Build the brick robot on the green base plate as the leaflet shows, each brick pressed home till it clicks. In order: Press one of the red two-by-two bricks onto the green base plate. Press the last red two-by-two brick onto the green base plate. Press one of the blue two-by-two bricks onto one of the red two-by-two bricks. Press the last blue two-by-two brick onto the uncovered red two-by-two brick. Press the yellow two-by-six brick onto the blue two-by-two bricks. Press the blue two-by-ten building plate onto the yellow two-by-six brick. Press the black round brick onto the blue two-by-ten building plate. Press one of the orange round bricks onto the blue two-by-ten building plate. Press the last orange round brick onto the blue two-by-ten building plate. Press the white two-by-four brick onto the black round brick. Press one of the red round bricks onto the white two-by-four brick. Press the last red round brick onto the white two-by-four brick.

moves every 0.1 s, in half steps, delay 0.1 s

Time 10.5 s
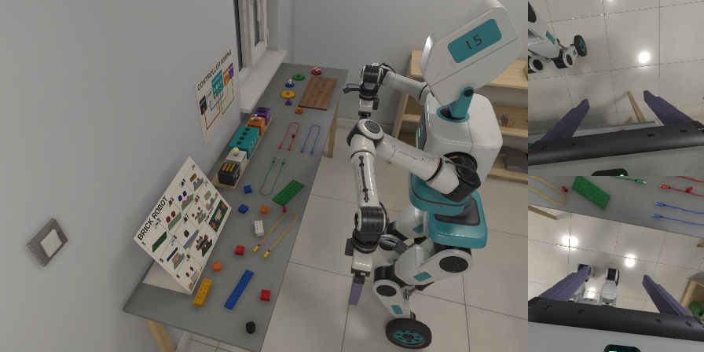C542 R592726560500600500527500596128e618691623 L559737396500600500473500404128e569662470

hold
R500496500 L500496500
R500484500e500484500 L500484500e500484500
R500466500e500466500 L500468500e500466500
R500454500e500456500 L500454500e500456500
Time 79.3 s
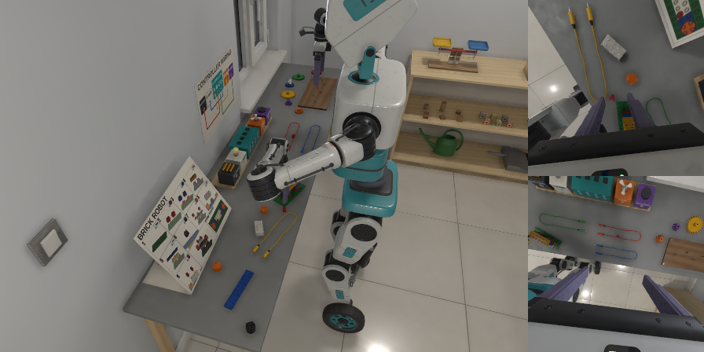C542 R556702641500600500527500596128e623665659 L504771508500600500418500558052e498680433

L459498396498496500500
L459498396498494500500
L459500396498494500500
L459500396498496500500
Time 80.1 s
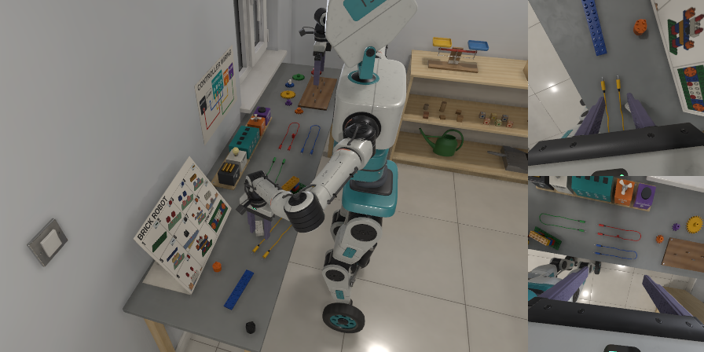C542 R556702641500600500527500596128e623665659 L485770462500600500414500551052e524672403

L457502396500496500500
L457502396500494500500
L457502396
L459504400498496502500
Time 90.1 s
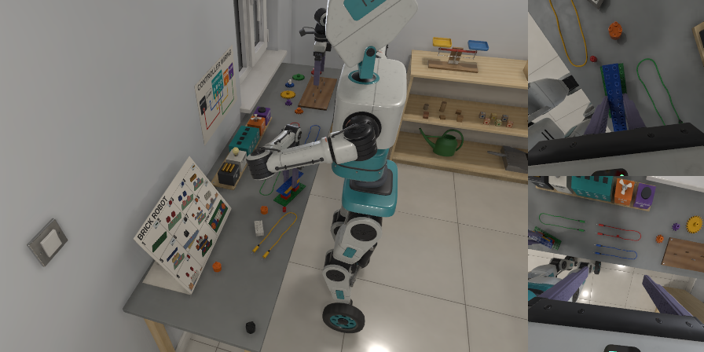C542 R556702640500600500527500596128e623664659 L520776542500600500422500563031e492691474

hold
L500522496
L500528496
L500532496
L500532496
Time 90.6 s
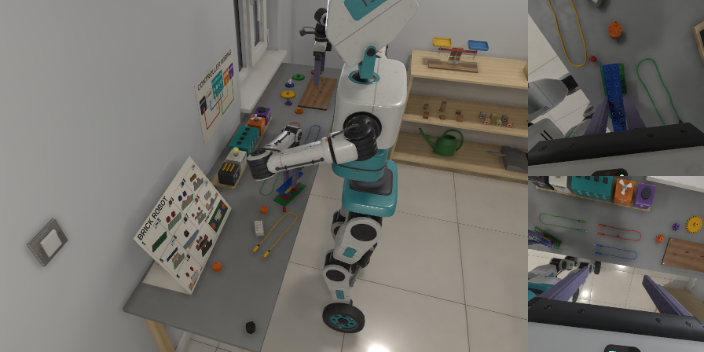C542 R556702640500600500527500596128e623664659 L520778542500600500422500563031e492691474

L500530496
L500530496
L500534496
L502536496
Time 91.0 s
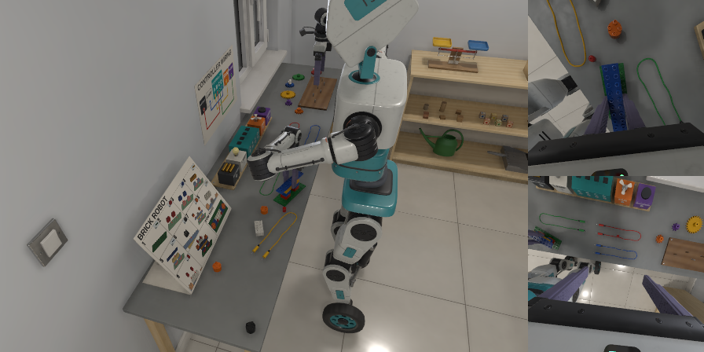C542 R557702640500600500527500596128e623664659 L520778542500600500422500563031e492692474

hold
hold
hold
hold
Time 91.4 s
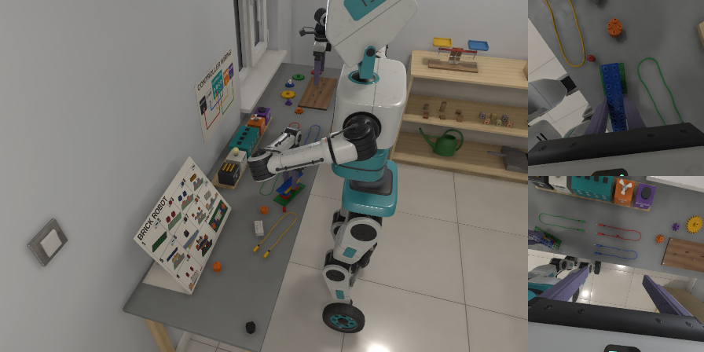C542 R556702640500600500527500596128e623665659 L520780542500600500422500563031e492693475

L501522494
L498502500
L500504498
L501506494500498500515
hold
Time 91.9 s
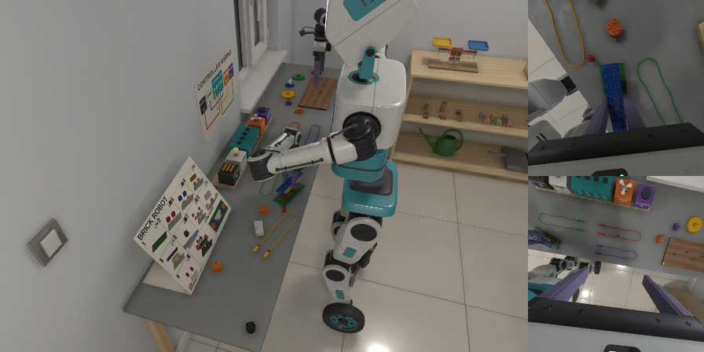C542 R556702641500600500527500596128e623665659 L519780542500600500422500562031e492693474

hold
hold
hold
hold
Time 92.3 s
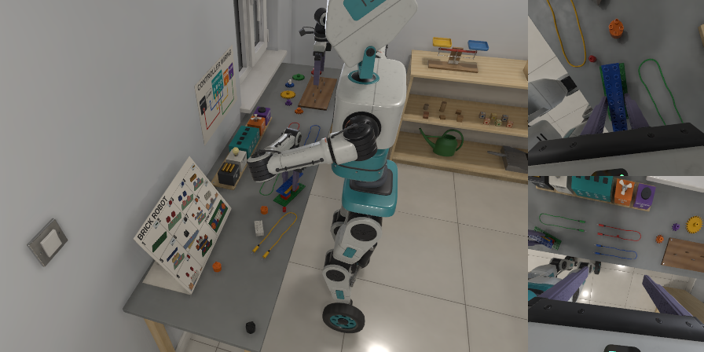C542 R556702641500600500527500596128e623665659 L520781541500600500422500562046e493693474

L500498500
L500482500
L498466500
L498458500
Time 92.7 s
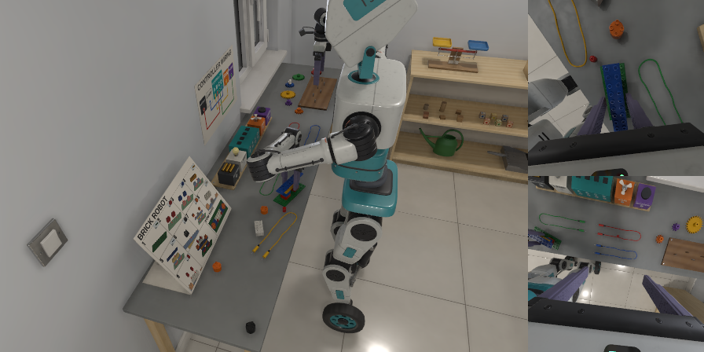C542 R556702641500600500527500596128e623664659 L520777541500600500422500562046e492691473

L500460500
L500472500
L500484500
hold
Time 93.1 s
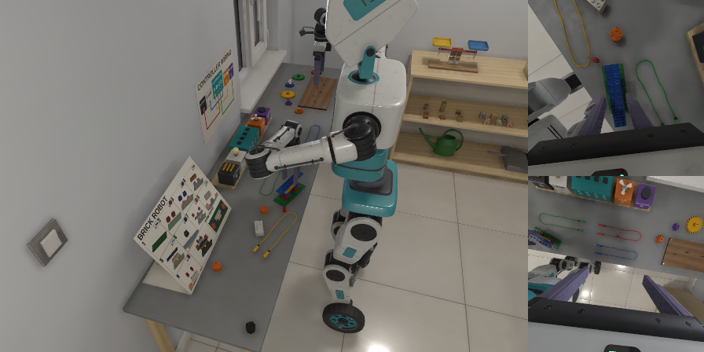C542 R556702641500600500527500596128e623664659 L520770541500600500422500562046e491688473

hold
L500502500500500500460
L500500500500500500460
L500500500500500500460
L500500500500500500460
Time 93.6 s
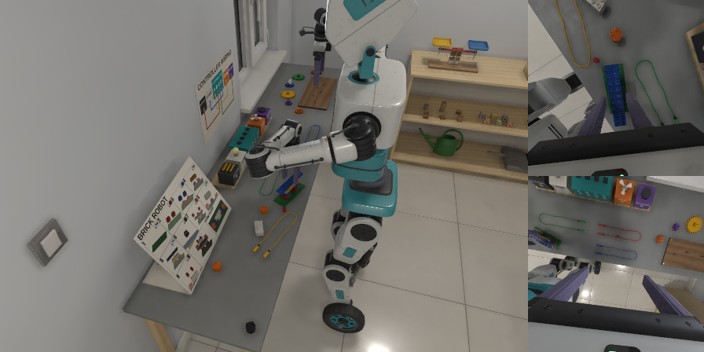C542 R556702641500600500527500596128e623664659 L520770541500600500422500562030e491688473

hold
hold
hold
hold
L500504500
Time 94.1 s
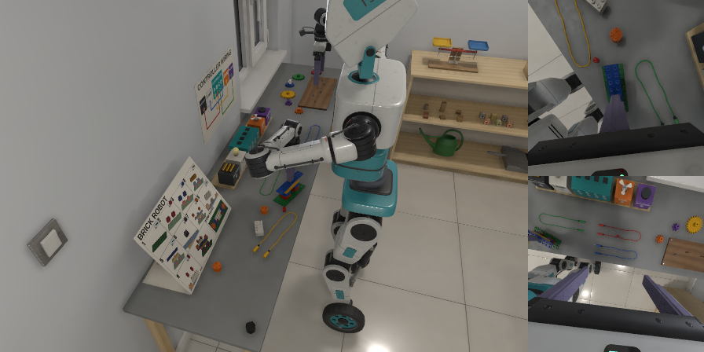C542 R556702641500600500527500596128e623664659 L520770541500600500422500562000e491688473

L500510500
L500514500
L500514500
L500518500
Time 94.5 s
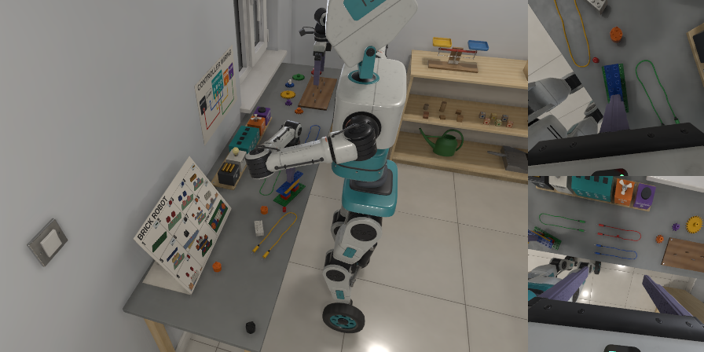C542 R556702640500600500527500596128e623664659 L520771541500600500422500562000e491688473

L500524500
L500530500
L500532500
L500530500
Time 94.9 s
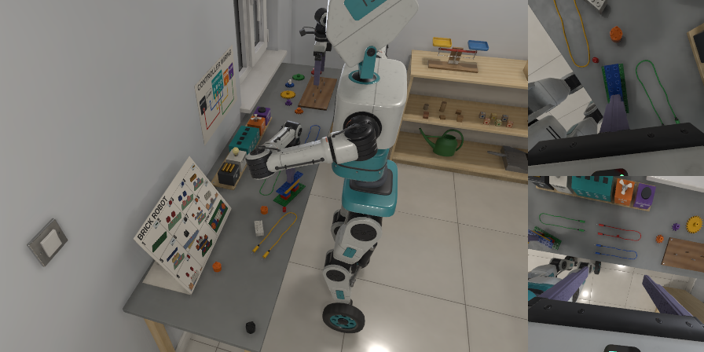C542 R556702640500600500527500596128e623664658 L519772541500600500422500562000e491689473

L500532500
hold
L500534500
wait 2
L500498500
L500494500
L497482492500500500500
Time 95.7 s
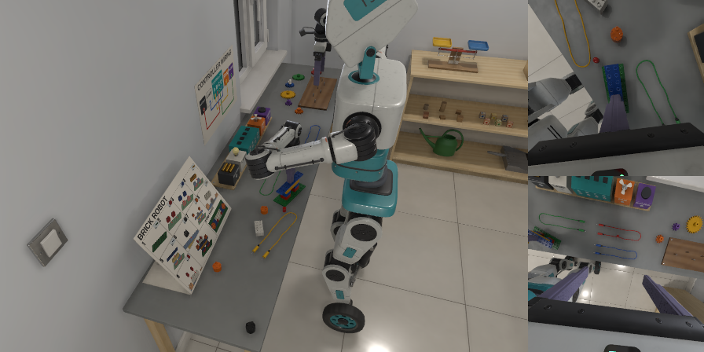C542 R556702641500600500527500596128e623665659 L519771541500600500422500562000e491689473

L495472474
L486476445
L477492416500502500540
L473500398500502500540
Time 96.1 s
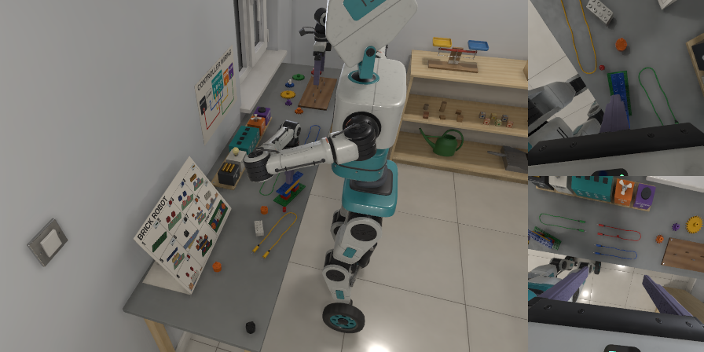C542 R556702641500600500527500596128e623665659 L516767530500600500422500562000e490685461

L475500396500502498540
L475502396500502498540
L473502396498502500540e537472392
L475500396498502500531e546468399
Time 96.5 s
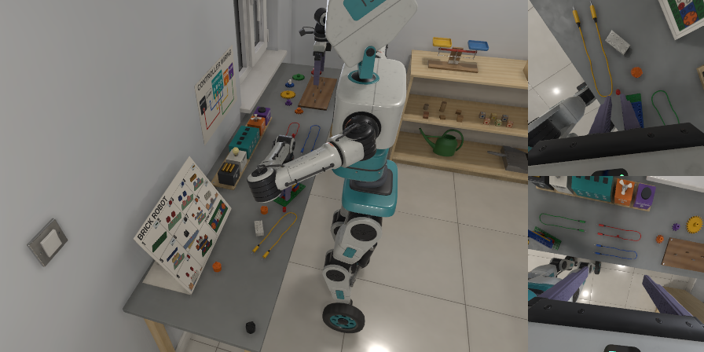C542 R556702641500600500527500596128e623665659 L511767507500600500423500563040e497680435

L475500396498502500500
L475500396500502500500
L473500398500502500500
L475502398498502500500
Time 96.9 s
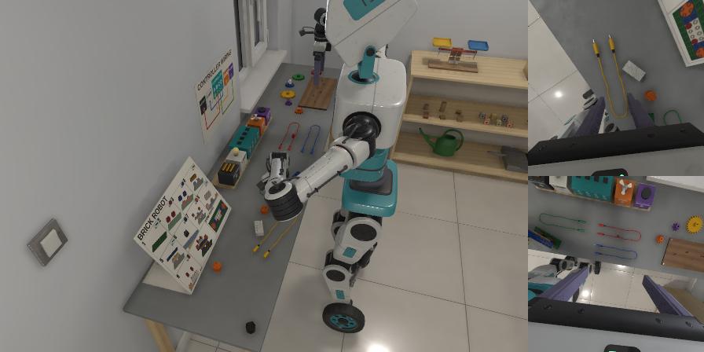C542 R556702640500600500527500596128e623664659 L505767484500600501424500565052e512674413

L475502398498502500500
L475502396
L473500398500502500500
L471500398
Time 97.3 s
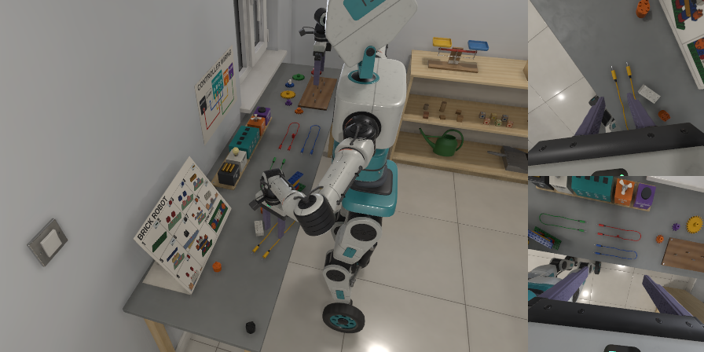C542 R556702641500600500527500596128e623664659 L499767462500600501425500566052e530670400

L471502398498502500500
L475502396498502500500
L475502396498502500500
L475500396498502500500
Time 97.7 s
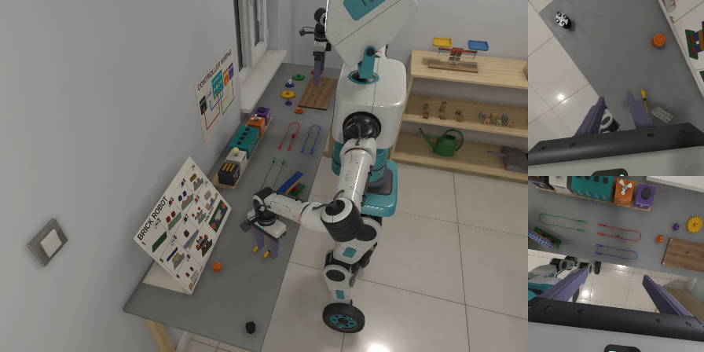C542 R556702641500600500527500596128e623664659 L493767439500600500425500567052e544668394

L475500396500504500500
L473500396e531500493
L473500396e522504496
Re502496500 L473500396498502500500e512502501
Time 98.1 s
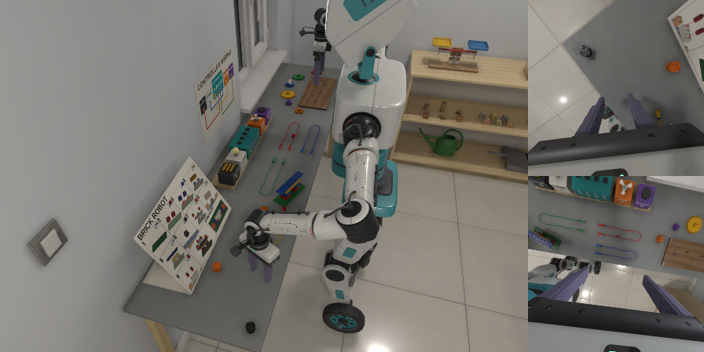C542 R556702640500600500527500596128e622665659 L488768417501600501427500568052e551667393

L473500396e500500502
L473500396498502502500
L476506402
L480526420498502500500
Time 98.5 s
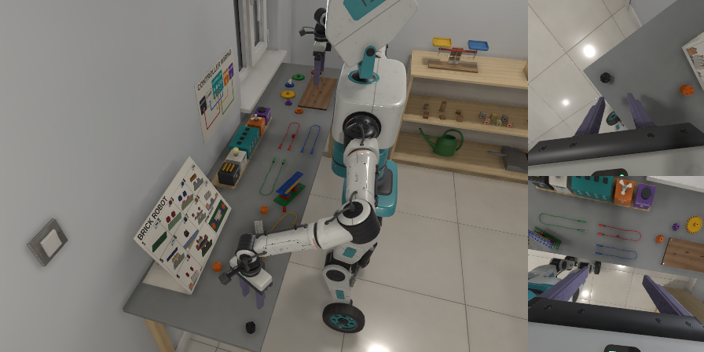C542 R556702641500600500527500596128e623664658 L482768394500600501427500569052e549667393

L484544441
L490542467498502500500
L499530488
L502518500
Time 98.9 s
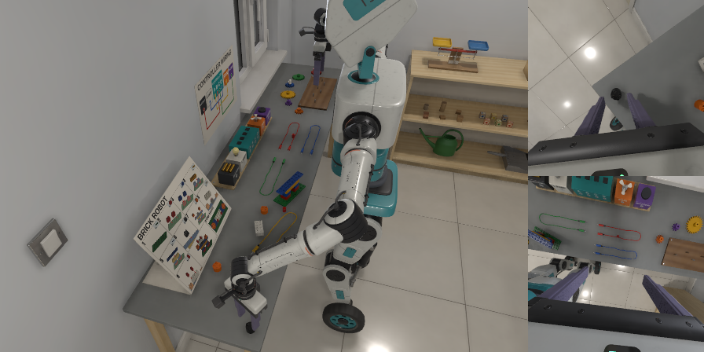C542 R556702641500600500527500596128e623664658 L480776386501600500428500570052e543669395

hold
L500502502
hold
hold
L500516502
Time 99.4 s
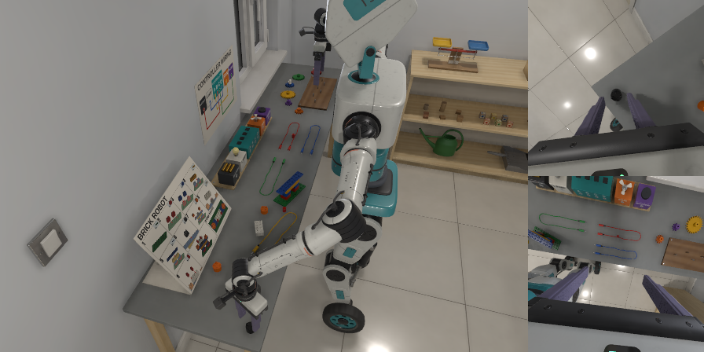C542 R556702641500600500527500596128e623664658 L480777386500600500428500570052e542669395

L500532504
L502542504
L500546504
L500538502
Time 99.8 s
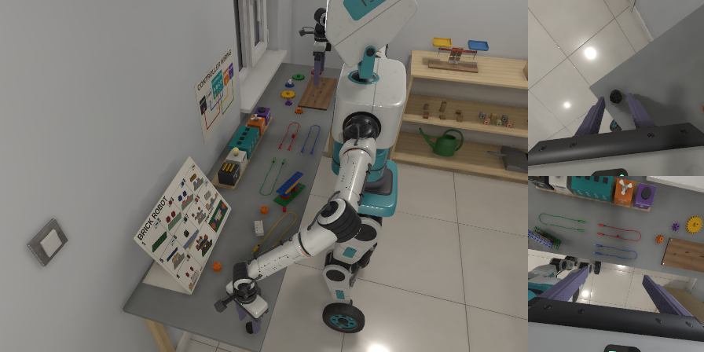C542 R556702641500600500527500596128e623664658 L480784387501600500428500570052e537671397

L500524500
L500510500
hold
hold
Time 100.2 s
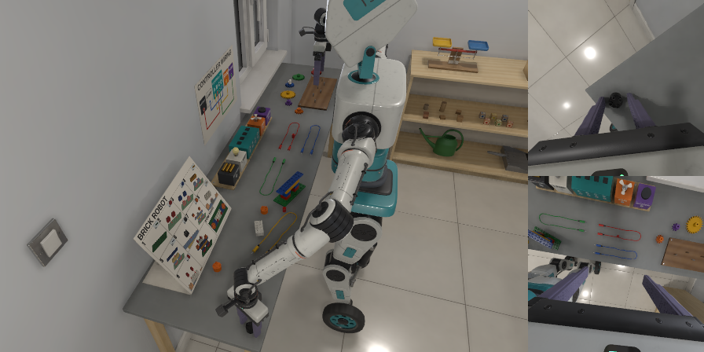C542 R556702641500600500527500596128e623664658 L480789387500600500428500570052e536672397

L500500500500500500460
L500500500500500500460
L500500500500500500460
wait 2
L500500500500500500469
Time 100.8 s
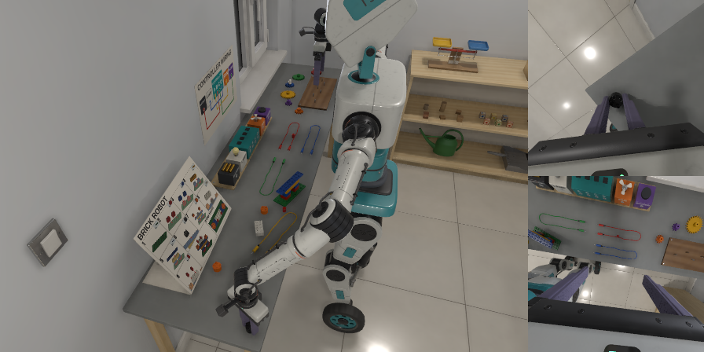C542 R556702641500600500527500596128e623664658 L480789387500600500428500570031e536671397

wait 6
L500478502
L503456508500498500500
L510446533500494500500
L519450564500490500500
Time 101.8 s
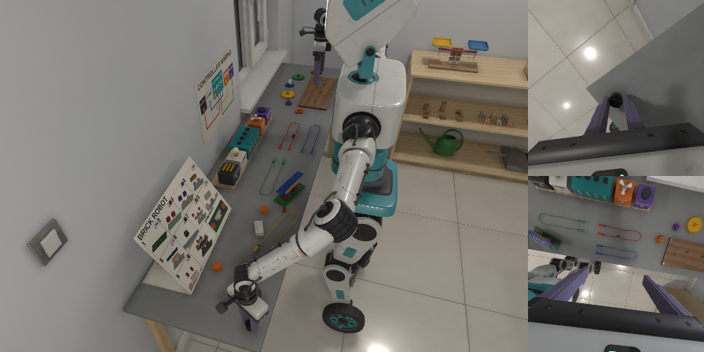C542 R556702641500600500527500596128e623664658 L481783389500600500428500569031e542669395

L521466588500488500500
L523484602502488500500
L525490606502490498500
L527488604502488498500
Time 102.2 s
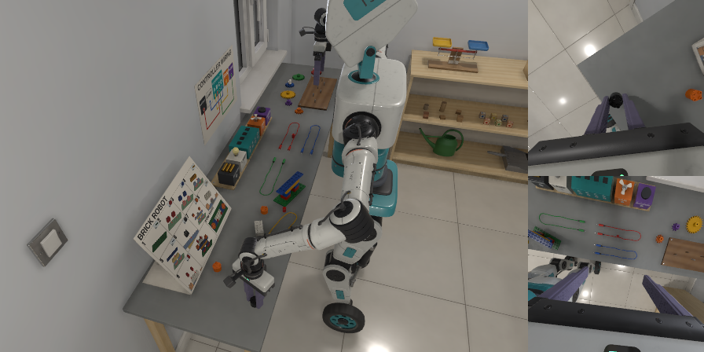C542 R556702641500600500527500596128e623664658 L485776409500600499422500563031e547667393

L527488604502488500500
L527490604502488500500
L527492604500488500500
L527492604500488498500
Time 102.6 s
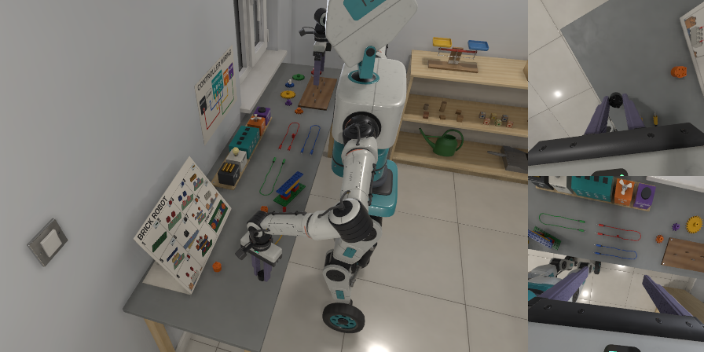C542 R556702641500600500527500596128e623664658 L491773431500600500417500555031e544668394

L525492604502488498500
L525492604502488500500
L527490604502488500500e436508525
L527490604500488500500e423502536
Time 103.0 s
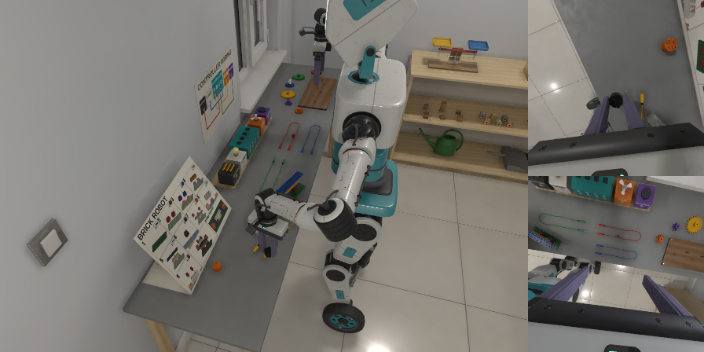C542 R556702641500600500527500596128e623664658 L497772454500600500412500548031e532671399

L523488604500488500500e418508547
L527490604500488498500
L527490606502488500500
L527488606502488500500
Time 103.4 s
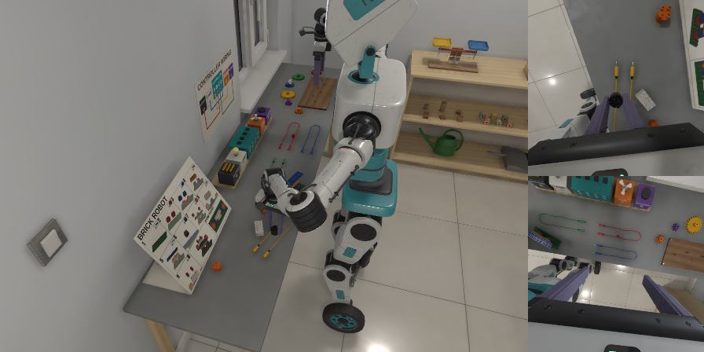C542 R556702641500600500527500596128e623664658 L503769477500600499408500540031e514674411

L527488604502488500500
L527490604500488498500e425516592
L527490604500488500500e432516602
L525490604502488500500e447520604
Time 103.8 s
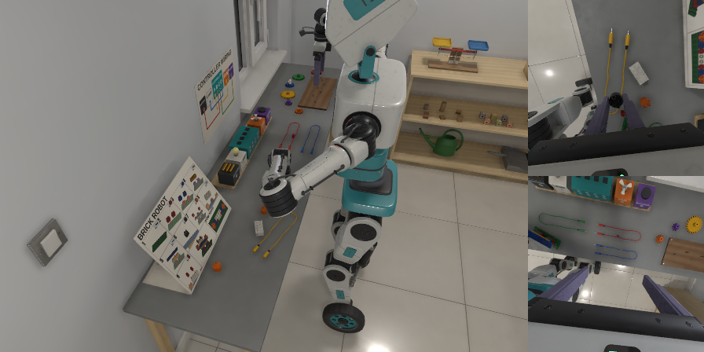C542 R556702640500600500527500596128e623664658 L509767500500600499405500532031e498678432

L525490604502488500500e457520607
L525490604502488500500e465518610
L527490604502488500500e475516611
L527492602500488500500
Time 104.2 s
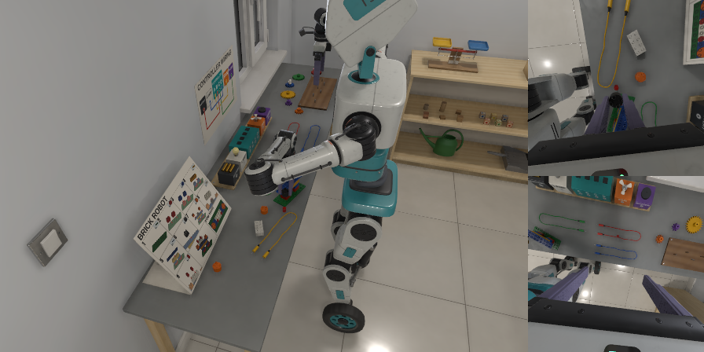C542 R556702641500600500527500596128e623664659 L515765522500600500403500523031e490682456

L524500592500488500500
L520512576502490500500
L511522543
L501524514
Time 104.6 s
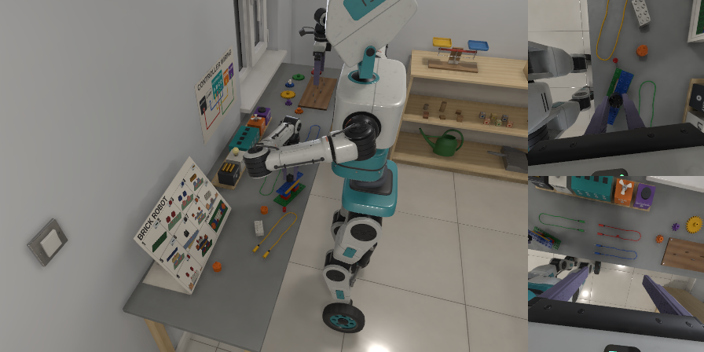C542 R556702641500600500527500596128e623664659 L520766541500600499401500515031e490686473

L498518500
hold
L500502500
hold
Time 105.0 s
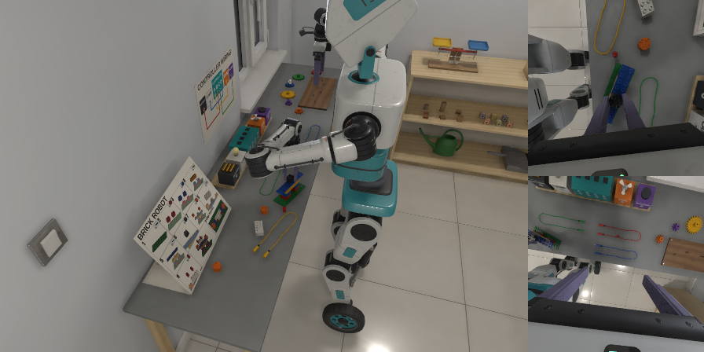C542 R556702641500600500527500596128e623664658 L520769541500600500401500515031e491688473

hold
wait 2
L498504500
L498506500
L498506500
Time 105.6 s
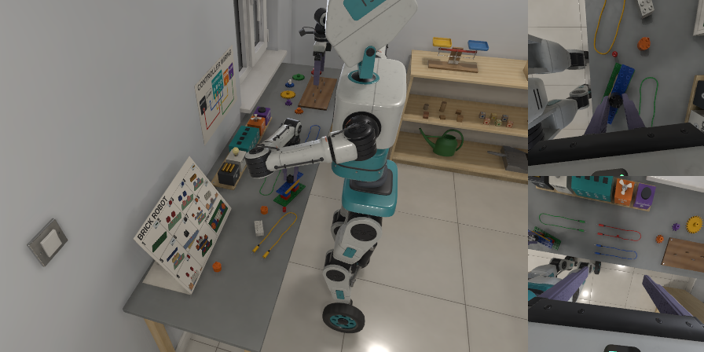C542 R556702641500600500527500596128e623664658 L519769541500600500401500515031e491688473

L500506500
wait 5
L500502500
L500508500
L500514500
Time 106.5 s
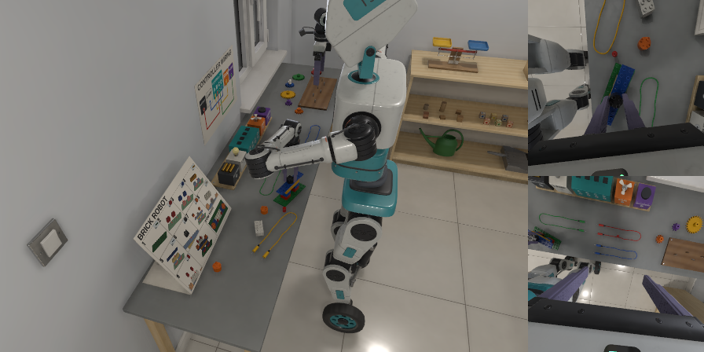C542 R556702641500600500527500596128e623664658 L519770541500600500401500515031e491688473

L500516500
L500516500
L500516500
hold
L500518500
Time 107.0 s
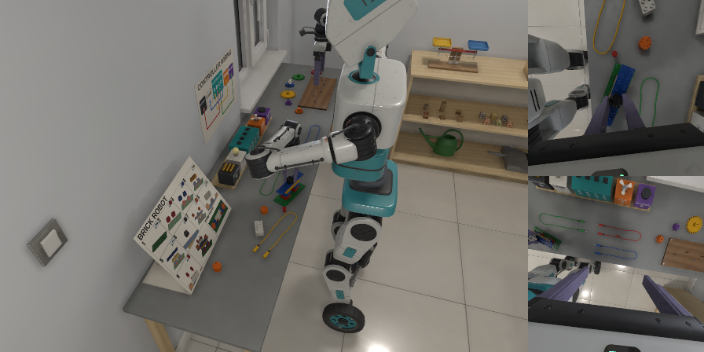C542 R556702640500600500527500596128e623664658 L519771541500600500401500515031e491689473

hold
hold
L500504500
L500508500500500500515
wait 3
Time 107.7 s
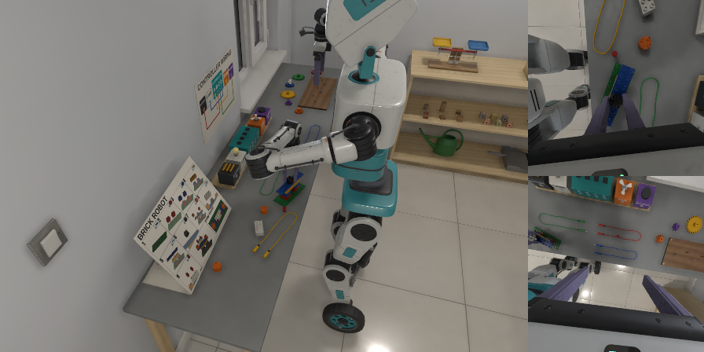C542 R556702640500600500527500596128e623664658 L520772541500600500401500515043e491689473

L500498500
L498478498
L491460493
L467464469
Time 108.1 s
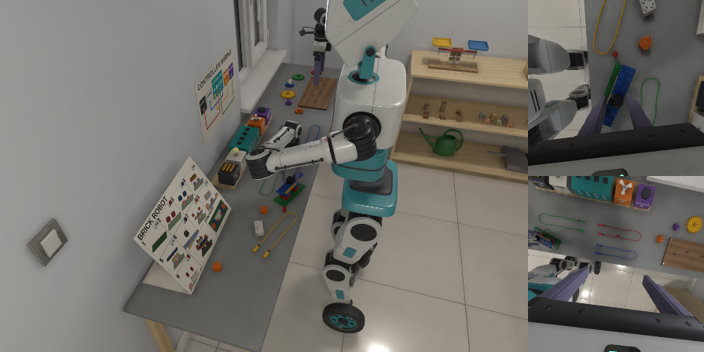C542 R556702641500600500527500596128e623664659 L519769541500600500401500515046e491687472

L440480442500498500506
L424492428
L422500426
L422508426500498500500
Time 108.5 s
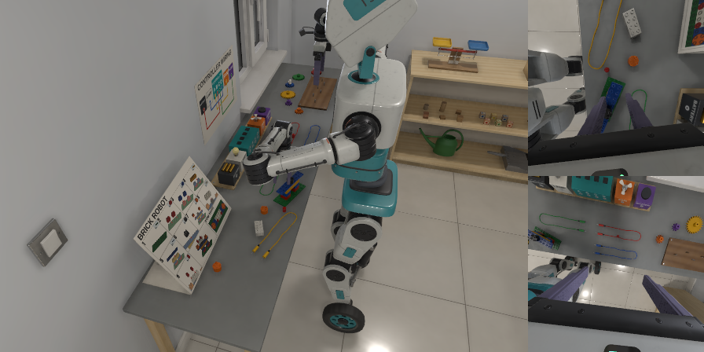C542 R556702640500600500527500596128e623664658 L506765528500600500401500514052e491682454

L426516429
L444540446e514500458
L466562467498498500500
L485556488
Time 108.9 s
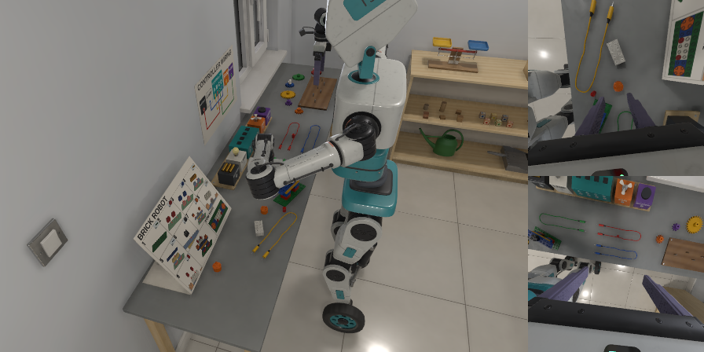C542 R556702640500600500527500596128e623664658 L492771515500600500401500513052e494683443

L496536498
L500518500
L502508500
hold
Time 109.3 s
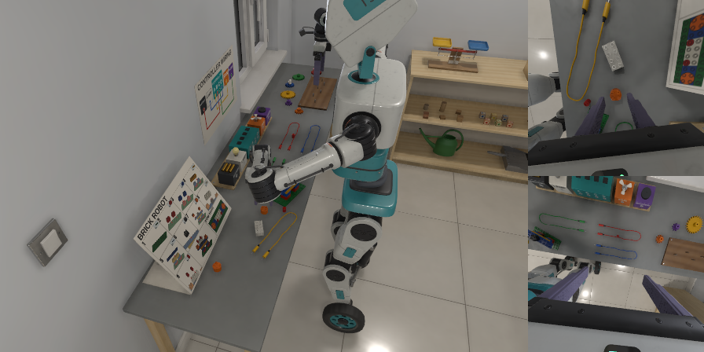C542 R556702641500600500527500596128e623664658 L491778514500600500401500513052e494685444

hold
hold
L500514500
L500528500
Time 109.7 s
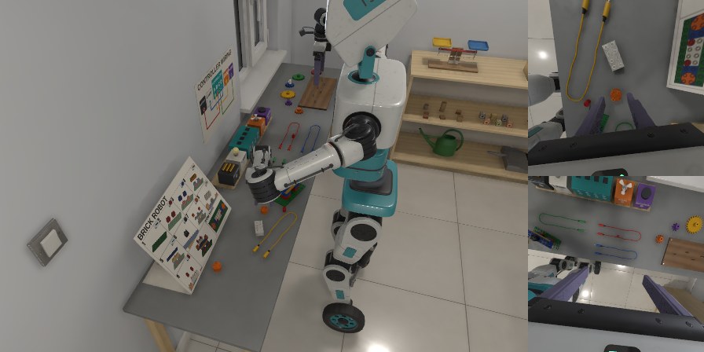C542 R556702641500600500527500596128e623664658 L491779514500600500401500513052e494686444

L500538500
L500540502
L500534502
L500522500
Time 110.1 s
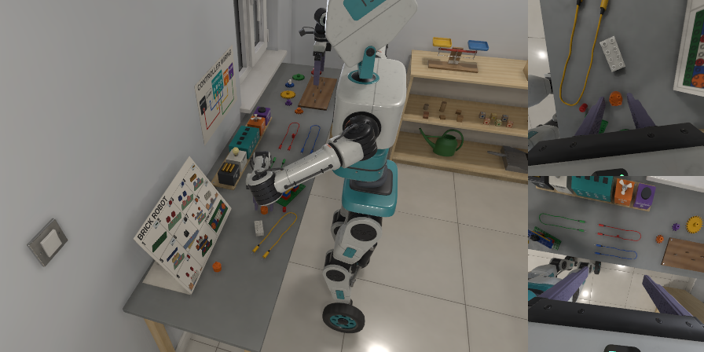C542 R556702641500600500527500596128e623664658 L491788515500600500401500513052e495690446

hold
L500502500
L500500500500500500460
L500500500500500500460
L500500500500500500460
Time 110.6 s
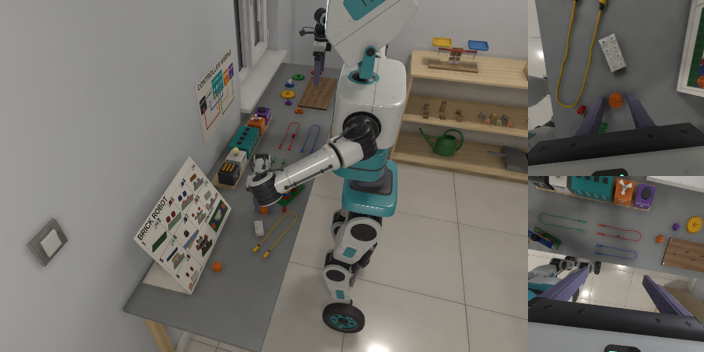C542 R556702641500600500527500596128e623664658 L491789515500600500401500513052e495691446

hold
L500500500500500500460
L500500500500500500490
L500500500500500500490
L500500500500500500490
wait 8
L500478498
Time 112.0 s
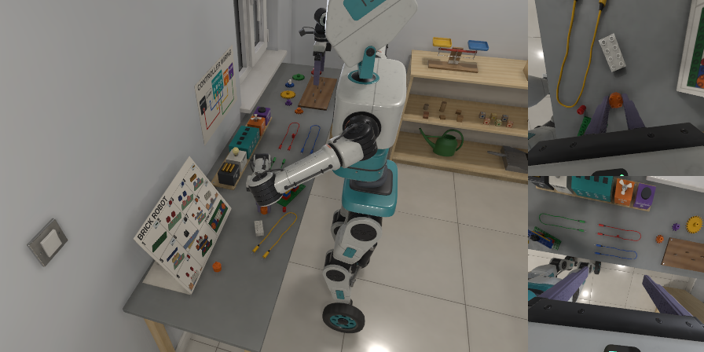C542 R556702641500600500527500596128e623664658 L491789515500600500401500513030e495691446

L500452498500502500500
L498422500500510500500e492454483
L500402500500518500500e491444487
L507394505500520498500e491444491
